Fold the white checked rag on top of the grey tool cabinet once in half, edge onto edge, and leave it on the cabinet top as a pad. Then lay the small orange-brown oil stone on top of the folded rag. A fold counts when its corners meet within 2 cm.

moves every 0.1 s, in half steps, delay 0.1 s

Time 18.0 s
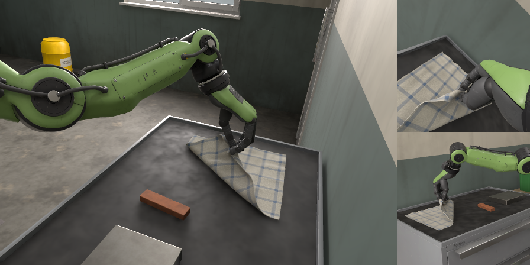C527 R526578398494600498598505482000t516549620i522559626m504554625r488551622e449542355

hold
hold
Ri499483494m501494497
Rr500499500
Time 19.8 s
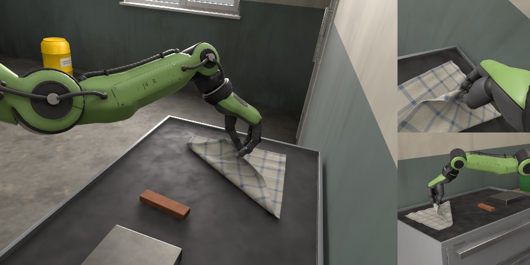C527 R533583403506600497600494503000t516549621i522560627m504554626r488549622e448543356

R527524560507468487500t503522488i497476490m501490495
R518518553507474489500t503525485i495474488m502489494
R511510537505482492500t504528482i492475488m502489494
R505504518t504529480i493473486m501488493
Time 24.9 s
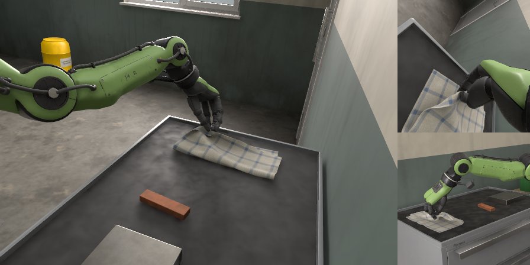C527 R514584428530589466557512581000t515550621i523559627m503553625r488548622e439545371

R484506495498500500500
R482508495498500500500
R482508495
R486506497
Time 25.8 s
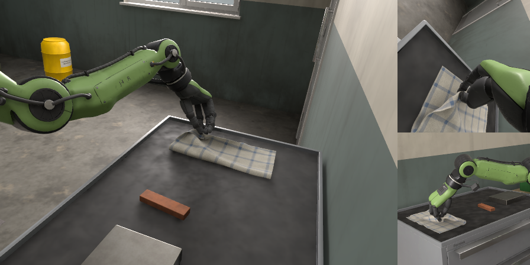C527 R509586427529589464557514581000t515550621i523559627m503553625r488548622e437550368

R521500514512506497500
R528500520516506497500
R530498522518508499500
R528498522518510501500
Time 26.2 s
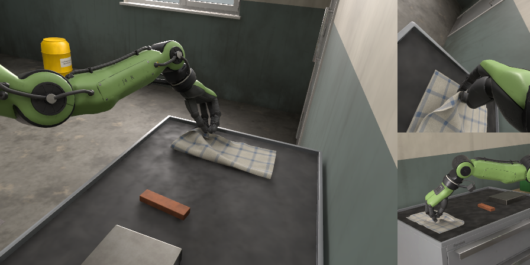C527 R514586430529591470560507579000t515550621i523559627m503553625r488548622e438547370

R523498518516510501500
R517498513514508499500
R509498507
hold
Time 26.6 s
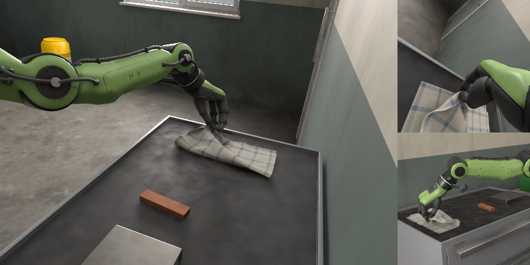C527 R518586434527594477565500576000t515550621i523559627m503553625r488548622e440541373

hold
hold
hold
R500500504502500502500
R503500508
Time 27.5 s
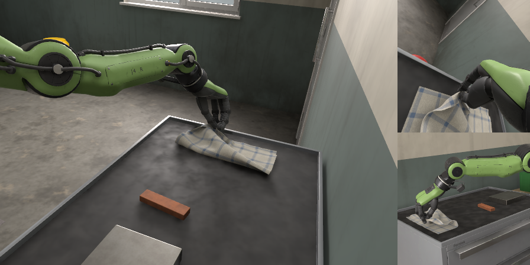C527 R519586437525595482566497575000t515550621i523559627m503553625r488548622e440536376

hold
hold
R498500500500500500500
hold
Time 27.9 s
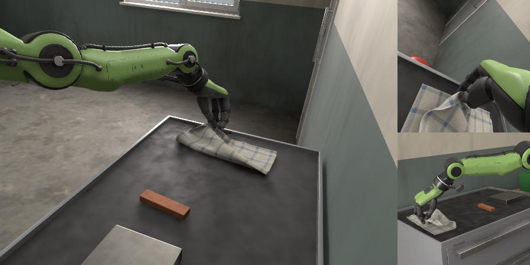C527 R520586438524596483566497575000t515550621i523559627m503553625r488548622e440533378

R500500500
hold
hold
R500490496498500500500
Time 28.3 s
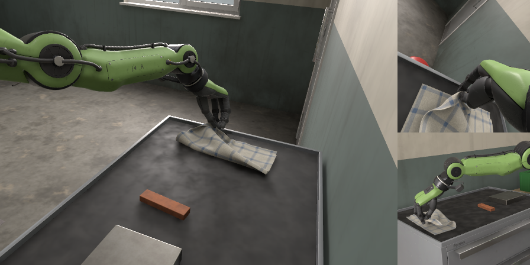C527 R520586438524596483566497575000t515550621i523559627m503553625r488548622e440533378

R502478494496500502500
R503466492492498503500
R505460492490494503500
R508464495488484499500
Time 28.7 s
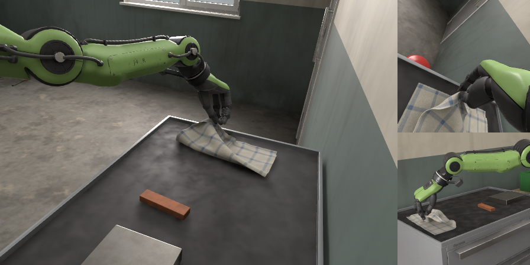C527 R520581437523595480565500576000t515550621i523559627m503553625r488548622e441531378

R508472499488478497500
R506482502490478497500
R506488504494484496500
R502494502496490496500
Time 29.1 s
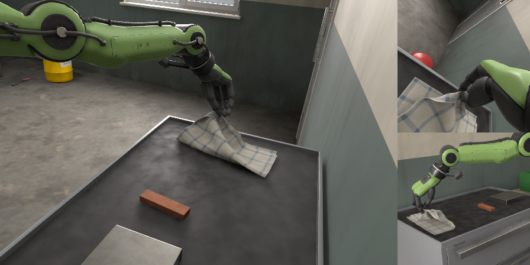C527 R522576437528593476554506584000t515550621i523558627m503553625r488548622e442521380

hold
R500500500500500500500
hold
hold
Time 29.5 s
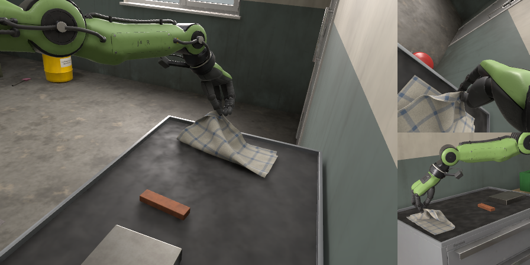C527 R522575437530592476552506585000t515550621i523558627m503553625r488548622e442519380

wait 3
R494502502500504502500
R488506503502508506500
R482516503505512510500
R480518504505514514500
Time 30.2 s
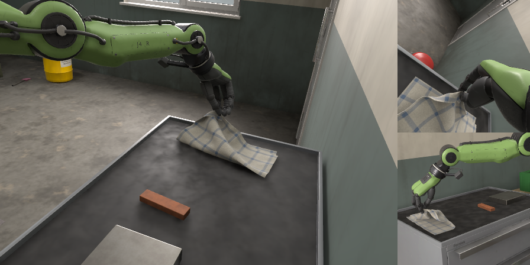C527 R521576437527593476554506584000t515550621i523558627m503553625r488548622e442521380

R480518504505514512500
R486512503503510508500
R492510501500506504500
hold
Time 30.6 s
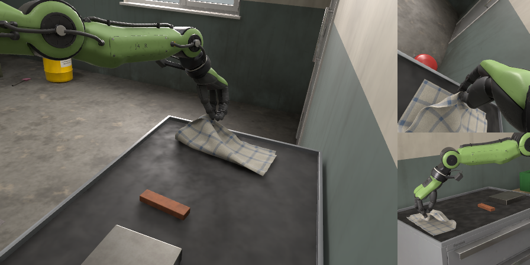C527 R517580438518596477561508579000t515550621i523559627m503553625r488548622e441521381

hold
hold
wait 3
R496504496498502504500
R490508495496502506500
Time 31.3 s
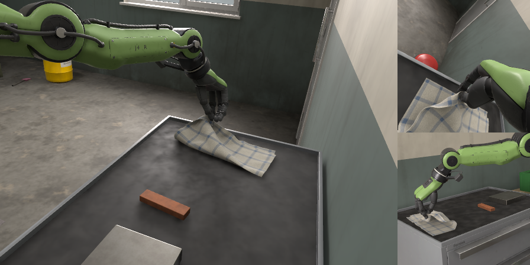C527 R517580438517596477562508578000t515550621i523559627m503553625r488548622e441522381

R483512491495502508500
R477516490493504511500
R471516490491504513500
R469516492491504513500
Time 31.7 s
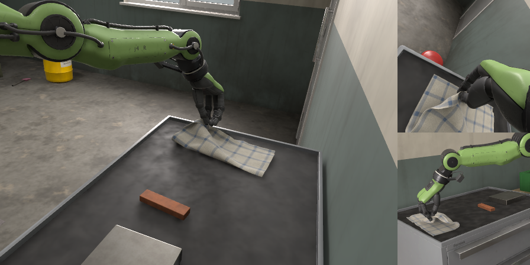C527 R513583436510596472563516576000t515550621i523559627m503553625r488548622e441522381

R476512496493504511500
R482508497497504508500
R490502499
hold
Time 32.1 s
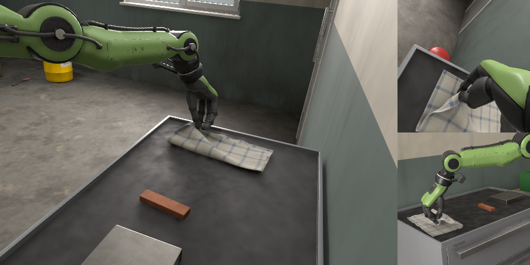C527 R508585435503595468563523574000t515550621i523559627m503553625r488548622e440523382

hold
hold
R506496504502500498500
R517490507506500494500
R527486510509500489500
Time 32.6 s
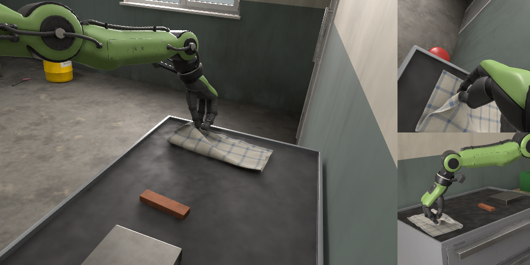C527 R508585435503595469563522574000t515550621i523559627m503553625r488548622e440522382

R533484511513500485500e506500496
R531486510513500487500e502492496
R523486508511502489500e506490496
R510498505t502512495i497482493m501494497
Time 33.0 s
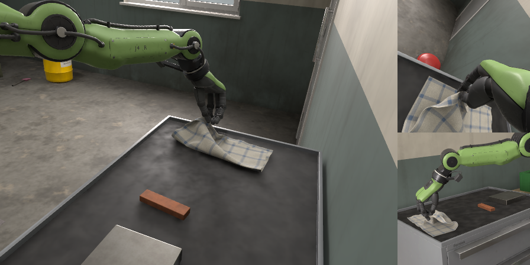C527 R515582437512597477565510575000t515550621i523559627m503553625r488548622e441521381

R504496504t502510496i497483494e498500500
Re498494500
R500496502502500498500t502510495i497482493r500499500
hold
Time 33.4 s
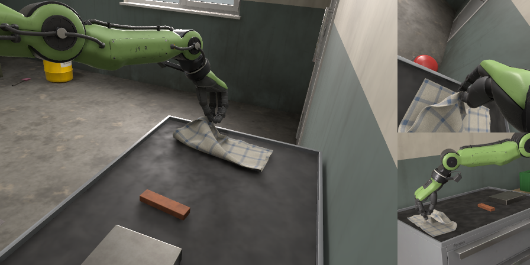C527 R516581438513597479566507575000t515551621i523559627m503553626r488548622e441522381

hold
hold
hold
R500494500498496498500
R502486500498494498500
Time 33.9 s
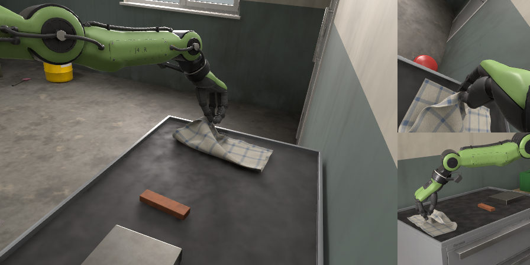C527 R516582438514597479566507575000t515550621i523558627m503553625r488547622e441523381

R506476502498490496500
R510470501496488494500
R508472501495488492500
R506480502498490494500
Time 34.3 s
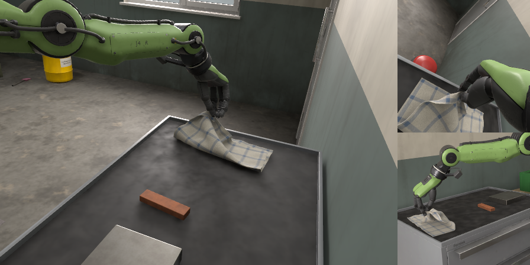C527 R518577438519596477560507580000t515550621i523558627m503553625r488547622e441520381

R502490502
hold
hold
hold
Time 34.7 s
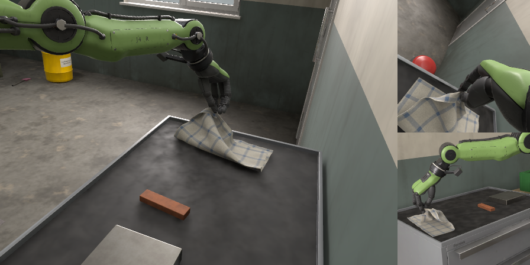C527 R519575439521595477558507581000t515550621i523558627m503553625r488547622e442519381

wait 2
R502492498
R504484496498498500500
R506474494498496498500
R508470493498496498500
R506472496498496498500
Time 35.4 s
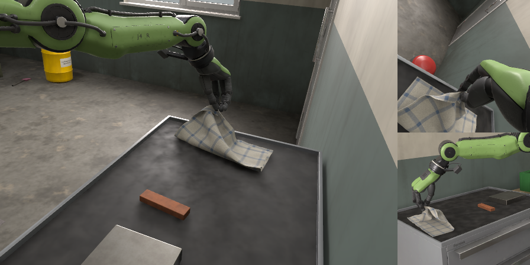C527 R519572438522595477557507582000t515550621i523558627m503553625r488547622e442517381

R504478496498496500500
hold
hold
hold
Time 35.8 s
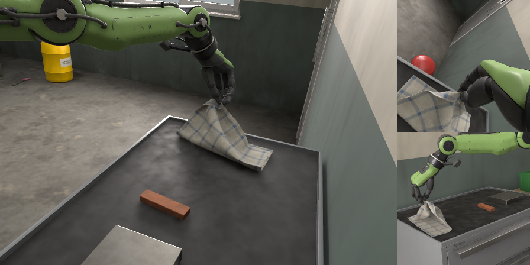C527 R520567437523594476555508583000t515550621i523558627m503553625r488547622e443514380

hold
hold
R494508500500502502500
R488520501500506504500
R482534501500508506500
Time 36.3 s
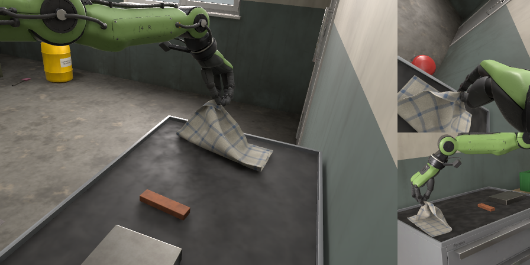C527 R520569437521595476555509583000t515550621i523558627m503553625r488547622e443515380

R478544502499508508500
R476550502499508508500
R476552502500508506500
R478552504500506504500e492524505
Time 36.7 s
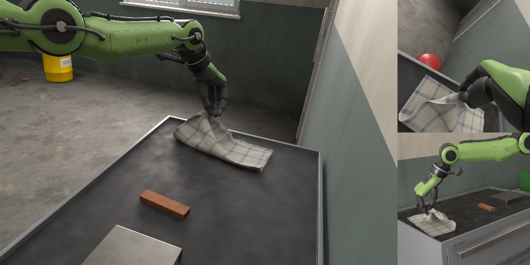C527 R515578437515595474560512579000t515550621i523558627m503553625r488547622e441519381

R480550504
R486546503
R494526502
R496516500
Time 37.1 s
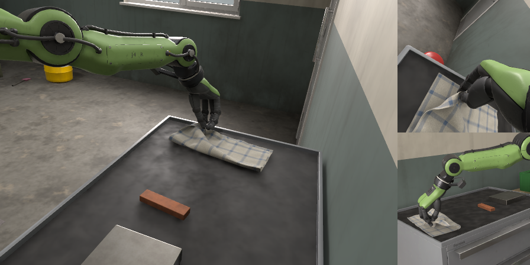C527 R512588438513596474561513578000t515550621i523558627m503553625r488547622e440524382

hold
R498500500
hold
Rt502510496
Rt501500499i498491496m501501498r499507501
Rt500482503i498506498m501514500r499517501
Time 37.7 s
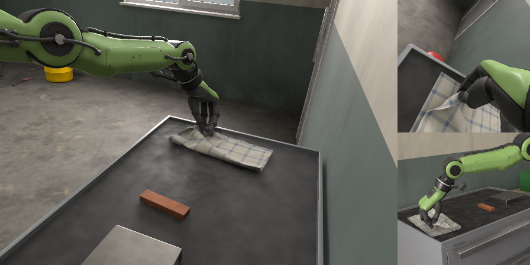C527 R511589438513596474561513578000t515550621i523558627m503553625r488547622e439525382

Rt500469504i498516499m501519500r499529502
Rt500466504i498518499m501518500r500520500
Rt500480501i500513500m500513500r501509498
Rt500493500r501504498
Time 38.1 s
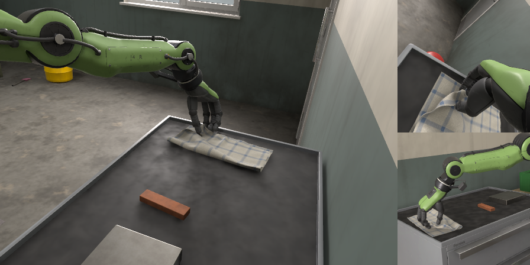C527 R511589438513596474561513578023t515530624i521568626m504567625r487569624e439525382

hold
hold
Rm500499500
R500498500m500499500
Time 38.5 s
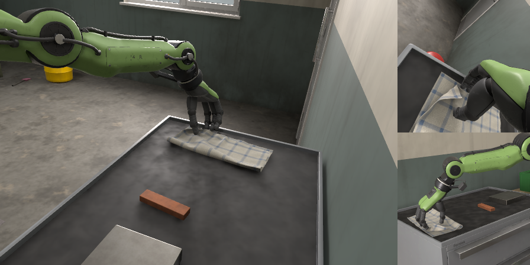C527 R511589438513596474561513578044t515517624i521577625m504577625r488576622e439525382

R500492500500502500500
R500482498498502500500
R502470496496502500500
R502460494498504500500
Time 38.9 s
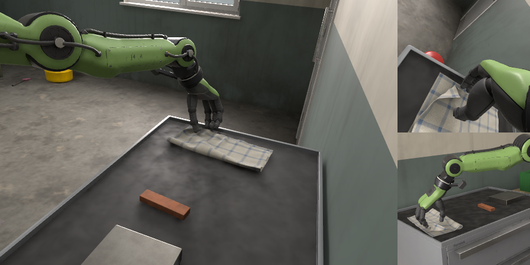C527 R511586438513595473562514578044t515517625i521577625m504576625r488576622e439526382

R500462494498504500500
R500472494
R500484496
hold
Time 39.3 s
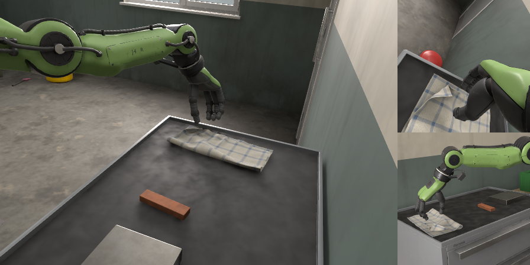C527 R512580437512595472563515576044t515517625i521577625m504576625r488576622e440528380

hold
R500504496500502496500t500501500i500499500r500499500
R501510492502504494500t500508499i500496500m500498500r500496500
R503516486505506488500t500504500m500497500r500497500
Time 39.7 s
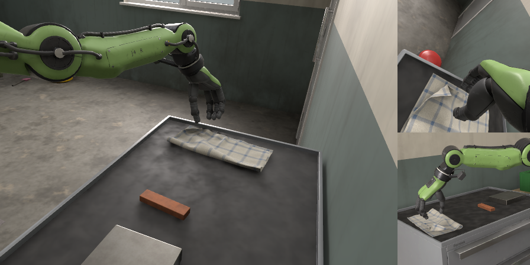C527 R512580436514595472564514576043t515518625i521576625m504576625r488576622e440530380

R505518484507506483500t500508499i500496499r500495500
R500522480509504481500t501520495i500488497m500494498
R500520480512502479500t500503500i500495500m500495500r500495500
R501520482513502481500t500499501r500496500
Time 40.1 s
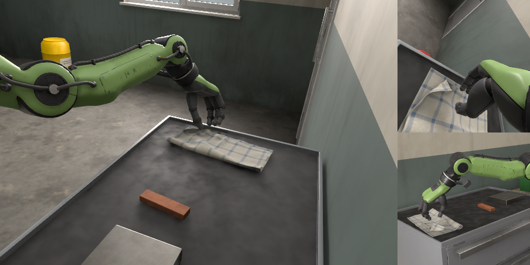C527 R513584433524594476568502574020t516533622i521567624m504571624r488570622e438544372

R499518486511500485500t499496503i500500502m500498502r500495500
R496520498507498491500i500497500m500496500r500496500
R491520511506498498500t500503500i500495500m500495500r500495500
R486518525506500504500t500503500i500495500m500494500r500496500
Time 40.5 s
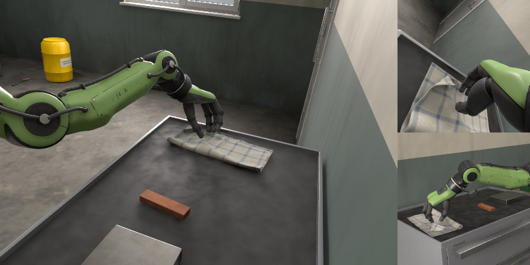C527 R513588431532593483567490574021t515530625i521565625m504566625r488565622e437554364

R481514536507500508500t500505500i500496500m500495500r500495500
R479508540507498508500t500503500m500497500r500496500
R479504542507498508500t501513496i500493498m500496499r500495500
R475506540507498508500t503523490i499486495m500493497r500495500
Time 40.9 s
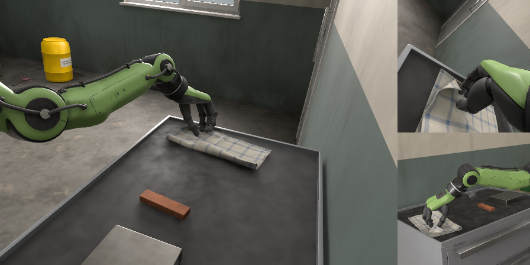C527 R509590438528595488567490574011t515534625i521560625m504561625r488559622e435554368

R475502540506498506500t503525489i499485495m501493497
R469502535504498506500t502514494i499492497
R466496527504498506500t502509497m500499500
R469476508502500502500t501503499i500495498m500501501r500501500
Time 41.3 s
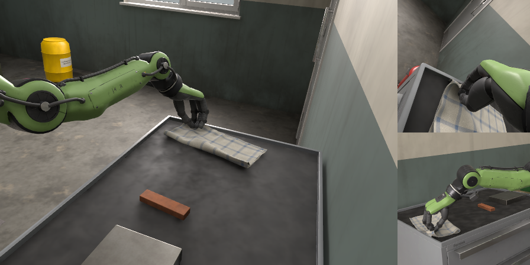C527 R503591446524597492567490574000t515547620i520555624m505554623r488555622e433552373

R475454490500500498500t500493502i500502500m500505502r500505500
R484446481498500496500t500486504i501506501m500507502r500507500
R491458483t500486504i500506502r500506500
R495476492i500505501
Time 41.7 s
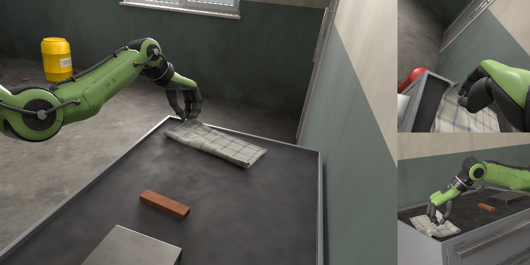C527 R498582444525596492566489574006t515538623i521559625m504560625r488560622e432555370

R498494498498500500500
R500500500
hold
hold
R510502495500506502500t500499500i500501500m500502500r500502500
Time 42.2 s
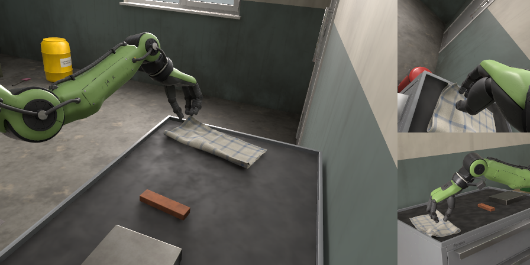C527 R498581444525596491566490574015t515532625i521562625m504562625r488562622e432555370

R519506488500510504500t500496500i500503500m500504500r500504500
R533508481501516508500i500503500
R540510477501520510500i500503500m500503500r500503500
R544512474503520510500t500497500i500504500m500503500r500503500
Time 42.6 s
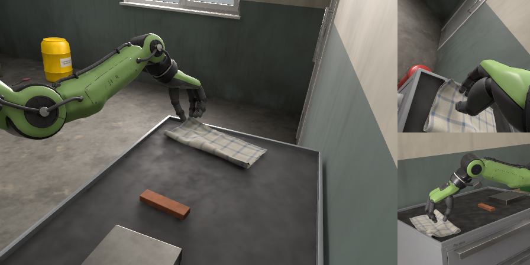C527 R502582442521597489571492570021t515529625i521564625m504565625r488566622e434553370

R542514475503520508500t500497500m500503500r500503500
R540516477503516508500t500496500i500504500m500503500r500503500
R537520481500512506500
R529528486
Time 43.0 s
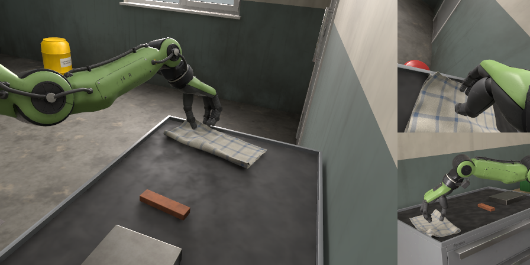C527 R509584437514598489580495560027t515526625i521568625m504568625r488569622e438546371

R521534488502502500500m500501500r500501500
R513530493
R510522495
R503510492500500498500
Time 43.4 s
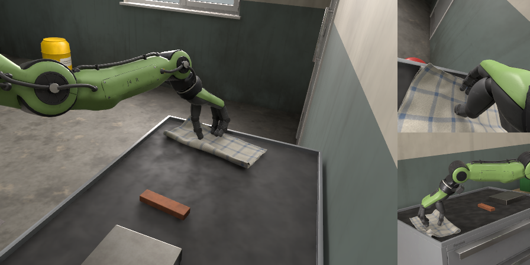C527 R515591434512599489582497557031t515524625i521570625m504570625r488570622e439543372

R499508486496498496500
R496508478494498494500
R496508470492498495500
R494508468491498493500t500498500
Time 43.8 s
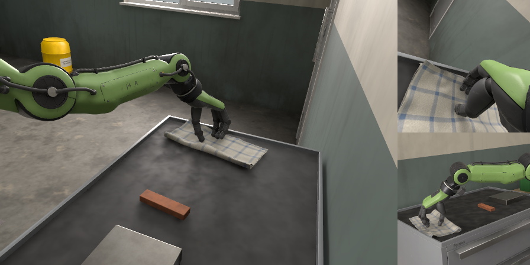C527 R515592432514598487582496557030t515525624i521570625m504570625r488571622e439546370

R494508468491496493500t500497500
R493508466491496493500
R493508466492498495500t500496500
R494508472494498494500t500496501
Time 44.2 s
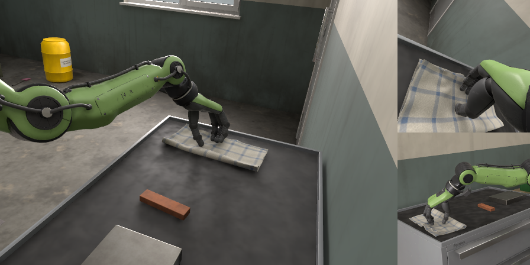C527 R515592426520596482580495559029t515526624i521570625m504570625r488571622e439552363

R494504480t500495501
R497492488496500498500
R500476496
R500452500t501499500
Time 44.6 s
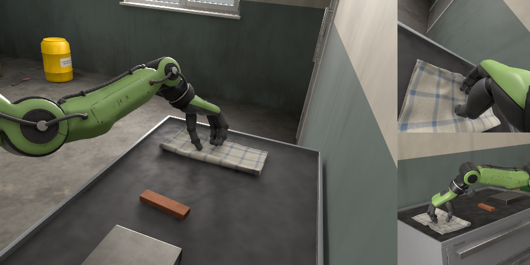C527 R514591421522595479580495560032t515523624i521570625m504570625r488571622e439555359

R498438500500502498500t500502500
R498442498
R500458500500502500500
R500478500
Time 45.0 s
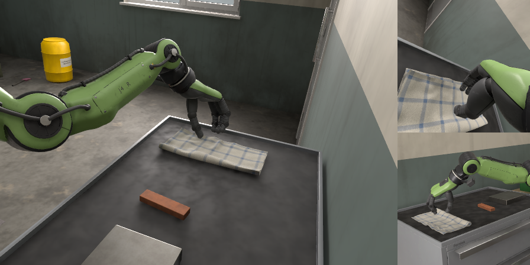C527 R514581421523595479580494559032t515523625i521570625m504570625r488571622e440553360

R500494500
hold
hold
R500498500
R500490500e500490500
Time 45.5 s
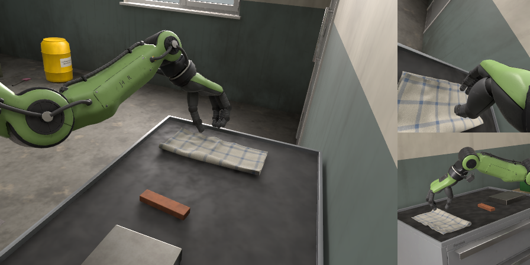C527 R514578421522595478581494559032t515523625i521570625m504570625r488571622e441552360

R500476500e500476500
R500460500e500462500
R498448500e502454502
R498444500e502452502
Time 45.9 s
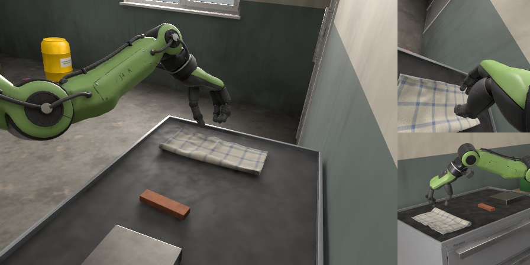C527 R514573421522595478581494559032t515523625i521570625m504570625r488571622e441547360

R500452500e500454502
R500456500e500456500
R500456500e500456500
R498456500e500456500
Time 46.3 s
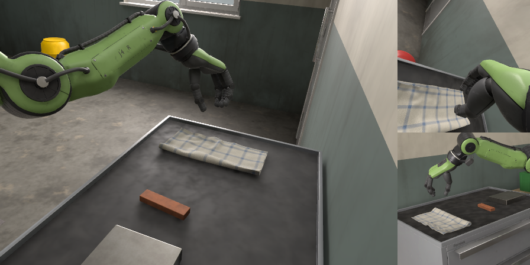C527 R514563421522595478581494559032t515523625i521570625m504570625r488571622e441538361

R498464500e498458498
R500478500e498468498
hold
R500500500
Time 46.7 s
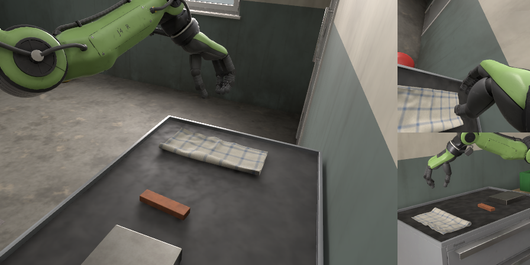C527 R514555421523595479581494559032t515523625i521570625m504570625r488571622e441529360

hold
hold
hold
R497502492503498492500
